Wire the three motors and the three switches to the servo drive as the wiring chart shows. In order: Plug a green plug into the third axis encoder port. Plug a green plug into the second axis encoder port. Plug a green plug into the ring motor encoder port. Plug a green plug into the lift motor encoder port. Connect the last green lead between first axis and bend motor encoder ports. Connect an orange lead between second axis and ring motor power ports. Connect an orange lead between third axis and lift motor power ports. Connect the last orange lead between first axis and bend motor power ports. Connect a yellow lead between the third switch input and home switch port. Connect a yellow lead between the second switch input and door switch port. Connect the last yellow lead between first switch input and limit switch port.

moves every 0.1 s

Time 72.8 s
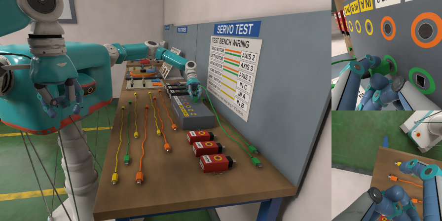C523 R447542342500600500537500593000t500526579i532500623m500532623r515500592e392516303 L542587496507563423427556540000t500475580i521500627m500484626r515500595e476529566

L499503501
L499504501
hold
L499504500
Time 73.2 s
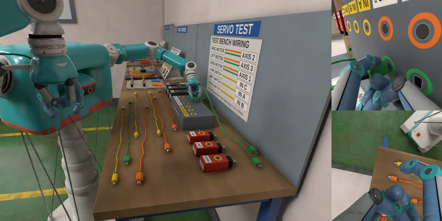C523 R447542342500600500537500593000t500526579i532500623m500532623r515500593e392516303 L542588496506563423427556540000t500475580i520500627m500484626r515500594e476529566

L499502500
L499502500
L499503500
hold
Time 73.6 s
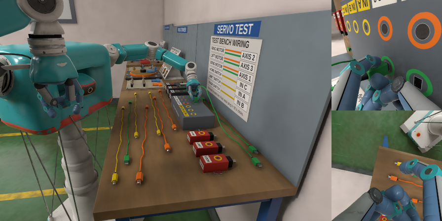C523 R447542342500600500537500593000t500526579i532500623m500532623r515500592e392516303 L542588496507563423427556540000t500475580i520500627m500484626r515500595e476530566

L499503500
hold
L499503501
hold
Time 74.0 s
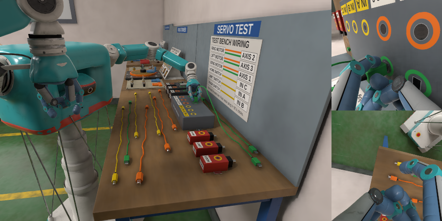C523 R447542342500600500537500593000t500526578i532500623m500532623r515500593e392516303 L542589496507563423427556540000t500475580i520500627m500484626r515500594e476530566

hold
Li496500499m500506498
Li507500501m500494500
Li508500500
Lt500502504m500494499
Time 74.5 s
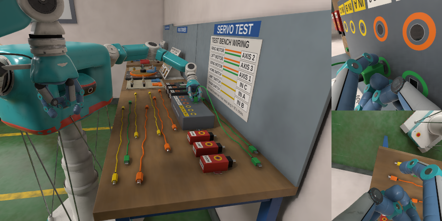C523 R447542342500600500537500593000t500526579i532500623m500532623r515500593e392516303 L542590496506564423427556540000t500475580i525500627m500481626r515500595e476530566

Li502500500m500492500
Lt500502505i499500499m500494500
Li500500498m500497499
Li501500498m500499498
R499499500 Li501500498
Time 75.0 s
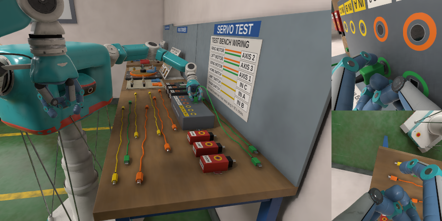C523 R447542342500600500537500593000t500526578i532500623m500532623r515500593e392516303 L542590496506564423427556540000t500475580i527500625m500474624r515500594e477530566

Li500500498
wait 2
L499495499
L499492499t500502505
L500491499
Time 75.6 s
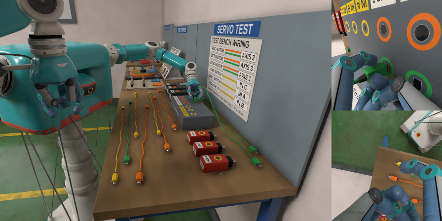C523 R447542342500600500537500593000t500526579i532500623m500532623r515500593e392516303 L542588496506564423427556540000t500475579i526500623m500474624r515500594e476530566

L499491499
L499490499t500502506
L500489499
L500489498
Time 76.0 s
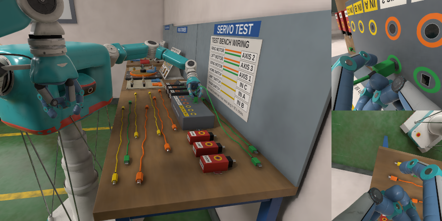C523 R447542342500600500537500593000t500526579i532500623m500532623r515500593e392516303 L542585495506564423427556540000t500475580i526500623m500474624r515500594e476528566

L499490498
L499493499
hold
Lt500502505
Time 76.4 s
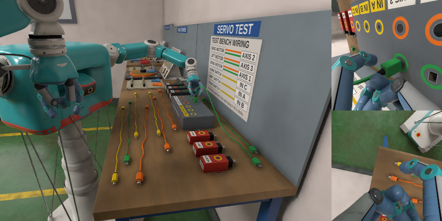C523 R447542342500600500537500593000t500526579i532500623m500532623r515500593e392516303 L542583495506564423427556540000t500475580i526500623m500474624r515500594e476527566

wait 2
L499498501
hold
L499497501
L499497501
L499497501
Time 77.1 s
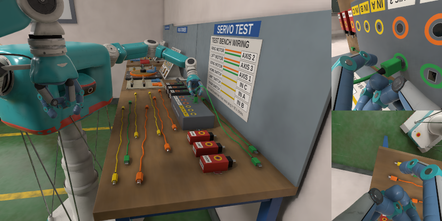C523 R447542342500600500537500593000t500526578i532500623m500532623r515500593e392516303 L541582495506564423427556540000t500475580i526500623m500474624r515500594e476527566

Lr503500492
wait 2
Lt500502505i493500501m500508500
Li494500501m500506501
Li494500501m500507501
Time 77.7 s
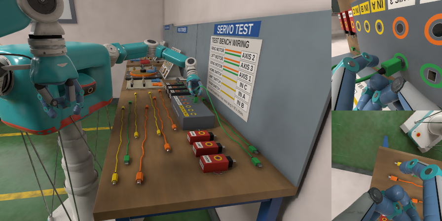C523 R447542342500600500537500593000t500526579i532500623m500532623r515500592e392516303 L541582495506564423427556540000t500475579i523500624m500478624r515500594e476527567

Lt500502506i492500499m500508499
Li491500499m500510498
Li490500498m500510497r504500492
Li490500497m500510496
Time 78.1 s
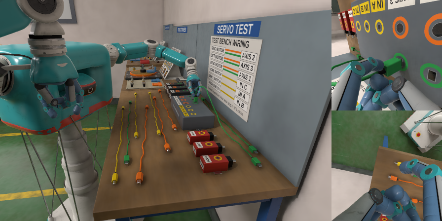C523 R447542342500600500537500593000t500526578i532500623m500532623r515500593e392516303 L541582495506564423427556540000t500475580i514500624m500487623r515500593e476527567

Li489500496m500510496
Li489500495m500510496
hold
Lt500501504
Lt500501505
Lm500510496
L499500501
hold
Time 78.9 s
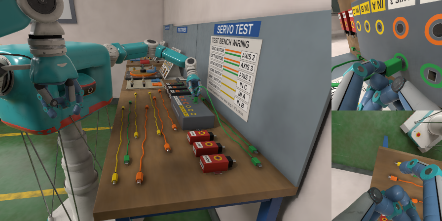C523 R447542342500600500537500593000t500526579i532500623m500532623r515500592e392516303 L541582495506564423427556540000t500475580i512500623m500488623r515500594e476527567

L500500501
L500501501
hold
L499502500
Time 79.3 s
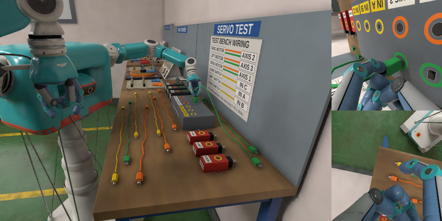C523 R447542342500600500537500593000t500526579i532500623m500532623r515500593e392516303 L542582495507563423427556540000t500475580i512500623m500488623r515500594e476527567

L499503500
hold
L500504500
hold
L499504500
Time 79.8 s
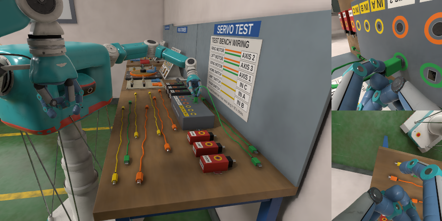C523 R447542342500600500537500593000t500526579i532500623m500532623r515500592e392516303 L542582495507563423427556540000t500475580i512500624m500488623r515500594e476527566

L499505500
hold
L499506501
L499507501
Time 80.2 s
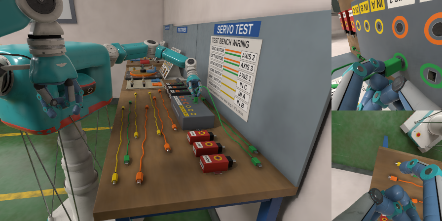C523 R447542342500600500537500593000t500526579i532500623m500532623r515500593e392516303 L542583495507563423428556540000t500475580i513500624m500488623r515500594e476527566

hold
L499505500
hold
L499504500
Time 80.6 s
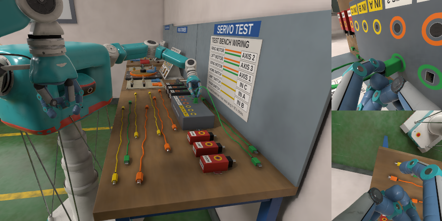C523 R447542342500600500537500593000t500526579i532500623m500532623r515500592e392516303 L542583495507563423428556540000t500475580i513500624m500488624r515500594e476528566

L499505500
hold
L499506500
L499507500
hold
L500500500500500500500
L500499500501500501500
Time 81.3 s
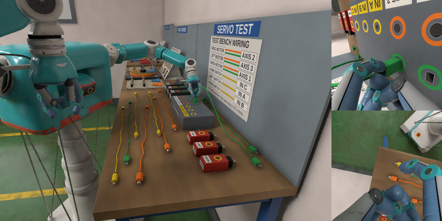C523 R447542342500600500537500593000t500526579i532500623m500532623r515500593e392516303 L542583495507563422428557539000t500475580i512500624m500488623r515500594e476528567

L500500500
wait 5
L499499500
hold
L500498500
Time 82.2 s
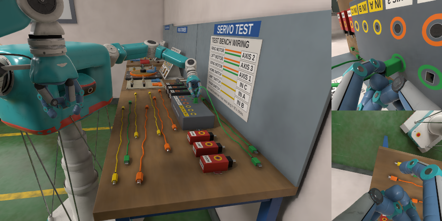C523 R447542342500600500537500593000t500526579i532500623m500532623r515500593e392516303 L541583495506563423427556540000t500475580i512500623m500488623r515500594e476528567

hold
L500498500
hold
L500497500
hold
L500496500
L500496501
L500496501
hold
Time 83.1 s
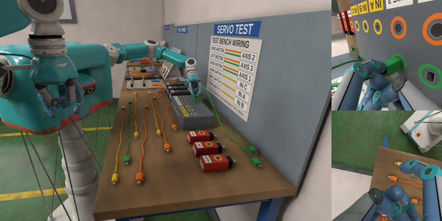C523 R447542342500600500537500593000t500526578i532500623m500532623r515500593e392516303 L542583495506564423427556540000t500475580i511500623m500488623r515500594e476527566

hold
hold
Li506500500m500494500
hold
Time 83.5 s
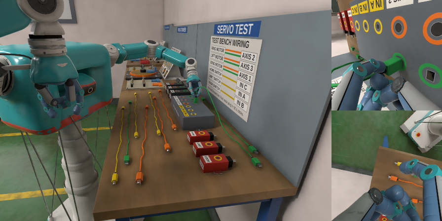C523 R447542342500600500537500593000t500526579i532500623m500532623r515500593e392516303 L542582495506563423427556540000t500475580i513500623m500486623r515500594e476527567

Li506500500m500494500
Li506500499m500494499
Lt500502505i506500499m500493499
Li508500500m500492500
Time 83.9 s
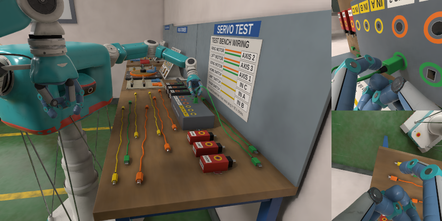C523 R447542342500600500537500593000t500526579i532500623m500532623r515500592e392516303 L542582495507563423427556540000t500475580i520500622m500479622r515500594e476527567

Li509500501m500492501
hold
L499498500
Lm500498500
hold
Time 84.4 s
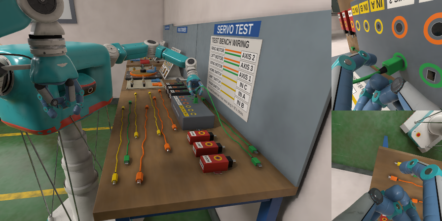C523 R447542342500600500537500593000t500526579i532500623m500532623r515500593e392516303 L542582495506563423427556540000t500475579i528500623m500472623r515500594e476527567

Lt500502505
hold
L499496502
L498494504t500502506
L498491507
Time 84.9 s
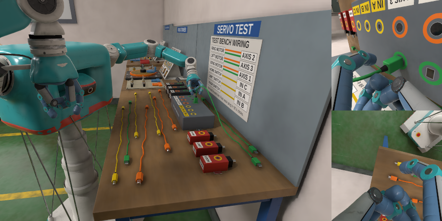C523 R447542342500600500537500593000t500526579i532500623m500532623r515500592e392516303 L541581496506563423427556540000t500475580i528500623m500472623r515500594e475527567

L498488511
L498486514502500500500
L498486516504500499500
L500487518507501498500
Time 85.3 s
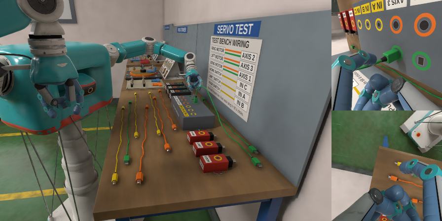C523 R447542342500600500537500593000t500526579i532500623m500532623r515500593e392516303 L541576503507567426428555543000t500475579i528500623m500472623r515500594e472523569

L502490519511502498500t500502505
L503493518513503498500
L504495516514503498500
L505495516515502498500
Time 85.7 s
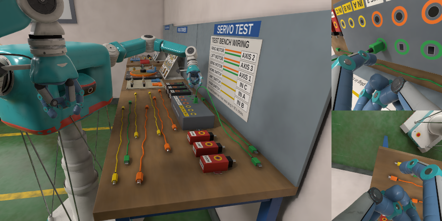C523 R447542342500600500537500593000t500526579i532500623m500532623r515500592e392516303 L542574510506578438431548554000t500475579i528500623m500472623r515500594e472519569

L504496516515502497500
L504496517515503497500
L504496517516503497500
L504496517516502497500
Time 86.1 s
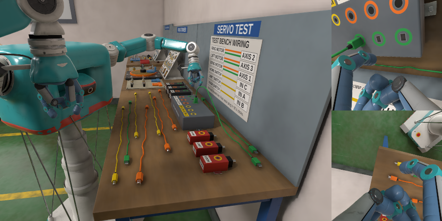C523 R447542342500600500537500593000t500526578i532500623m500532623r515500593e392516303 L545573519508592461435535568000t500475580i528500623m500472623r515500593e473517567

L504496516515503498500t500502505
L505496516515503498500
L505497516515503497500
L505496516515502497500t500502505
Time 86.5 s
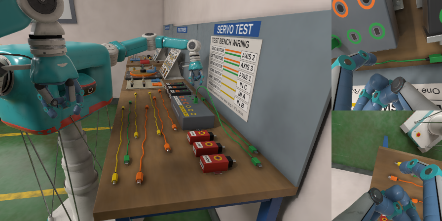C523 R447542342500600500537500593000t500526579i532500623m500532623r515500593e392516303 L547573526510598482440521577000t500475579i528500623m500472623r515500594e475516566

L505496516515502497500
L505497516515503497500t500502506
L504497516515503498500
L504496516515503498500e504495495
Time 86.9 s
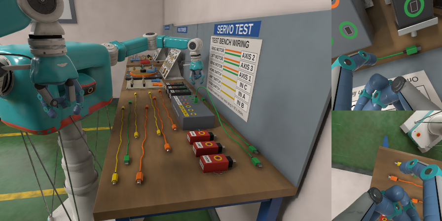C523 R447542342500600500537500593000t500526579i532500623m500532623r515500592e392516303 L549572534513599504443504582000t500475580i528500623m500472623r515500594e477516564

L503496515515502497500
L503496515515502497500
L503498516515503497500
L505499516515503497500
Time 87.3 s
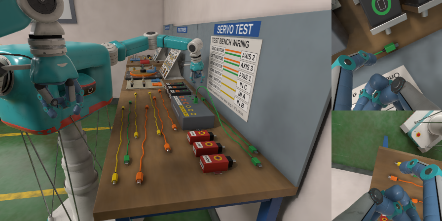C523 R447542342500600500537500593000t500526579i532500623m500532623r515500593e392516303 L551572542518595526446488584000t500475579i528500623m500472623r515500594e478515563

L506501514515502497500
L507506509515502497500t500502505
L508511506515503498500
L509515504515503498500
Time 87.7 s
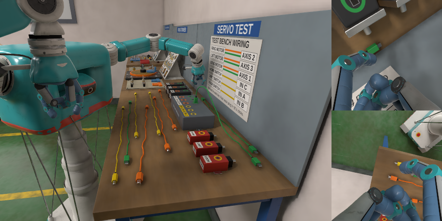C523 R447542342500600500537500593000t500526579i532500623m500532623r515500592e392516303 L555575546523586546449470581000t500475579i528500623m500472623r515500594e481517560

L510516502514502497500t500502506
Rr503500492 L509515500512502497500
L508513500511502498500
L505509501508501499500
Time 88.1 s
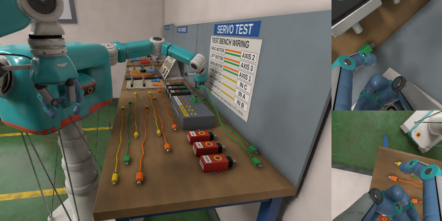C523 R447542342500600500537500593000t500526578i532500623m500532623r515500592e392516303 L559582546527576560450458576000t500475580i528500623m500472623r515500593e486522555

L503505501504501499500
L501501501
L500499500501500500500
Lt500502505
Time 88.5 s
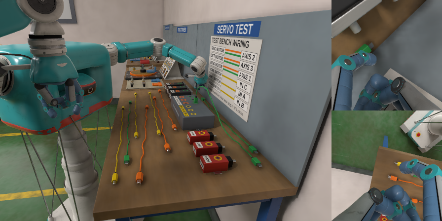C523 R447542342500600500537500593000t500526579i532500623m500532623r515500592e392516303 L560583547527574562450456575000t500475579i528500623m500472623r515500594e488524553

hold
hold
Lt500502506
Rr503500492 L499497500
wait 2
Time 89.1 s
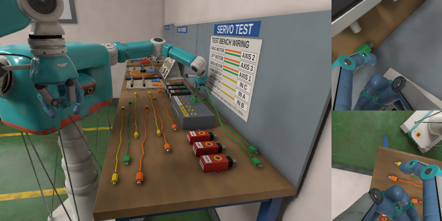C523 R447542342500600500537500593000t500526578i532500623m500532623r515500592e392516303 L560583547527574562450456575000t500475580i528500623m500472623r515500593e488524553

hold
Li497500500m500503500
hold
Lt500502505m500503500
hold
hold
Lt500502506
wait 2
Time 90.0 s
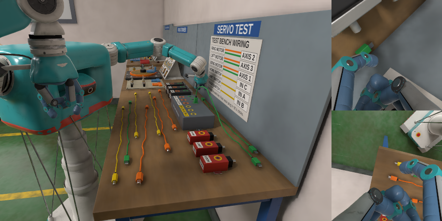C523 R447542342500600500537500593000t500526578i532500623m500532623r515500592e392516303 L560583547527574562450456575000t500475580i525500623m500475623r515500593e488524553

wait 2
L500499500
L500500500
L500502501t500502505
L501503501
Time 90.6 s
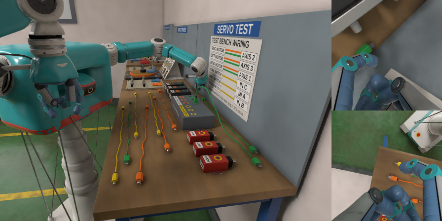C523 R447542342500600500537500593000t500526579i532500623m500532623r515500592e392516303 L560584547527574562450456575000t500475579i525500623m500475623r515500594e488524553

L501503501
L501504501t500502506
L501504501
L501503501
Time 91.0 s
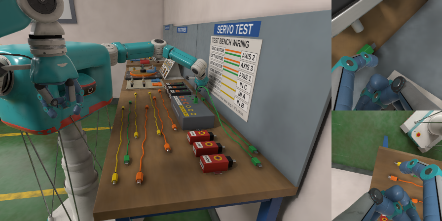C523 R447542342500600500537500593000t500526578i532500623m500532623r515500592e392516303 L561587547527574562450456575000t500475580i525500623m500475623r515500593e489525552

L501503501
L501504501
L501503500
L501503500
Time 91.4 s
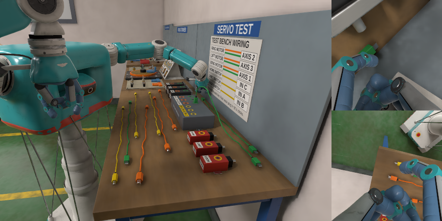C523 R447542342500600500537500593000t500526579i532500623m500532623r515500592e392516303 L562589547527574562450456575000t500475579i525500623m500475623r515500594e489527551

L501503501t500502505
L501504501
L501504501499501500500
L501504500t500502506
